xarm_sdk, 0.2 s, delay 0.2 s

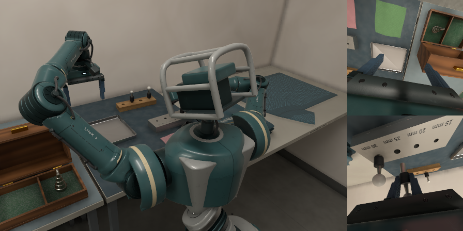R 510 -188 111, 71 0 -71, 0 100 0, 24. L 412 247 273, 0 0 -100, 0 100 0, 110. Base. Camera -458 453 718, 71 -48 -51, -54 -84 5
right.set_servo_cartesian([510.5, -188.4, 110.9, 179.6, 45.1, 179.9])
right.set_gripper_position(186)
left.set_servo_cartesian([412.5, 246.6, 272.7, -180.0, 0.0, -179.9])
left.set_gripper_position(850)
base.move(0.0, 0.0, 0.0)

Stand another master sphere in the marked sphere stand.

right.set_servo_cartesian([491.9, -194.7, 87.4, 179.9, 45.0, 180.0])
right.set_gripper_position(2)
left.set_servo_cartesian([412.7, 246.8, 272.6, -180.0, 0.0, -179.9])
base.move(-0.1, -0.1, 0.0)
